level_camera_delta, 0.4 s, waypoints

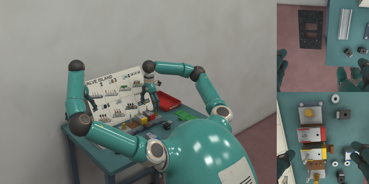R 39 857 1588, 0 100 -1, 61 -1 -79, 104, tips 0 -61 146, 12 60 147, -12 60 147. L -290 745 1317, 0 100 0, 79 0 61, 126, tips 0 75 145, 12 -74 147, -12 -74 147. Base. Camera 1007, -1 44 90, 100 3 0

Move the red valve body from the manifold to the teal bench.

R498536534501500500501t500500500i500500500m500500500 L500500500 B500500500
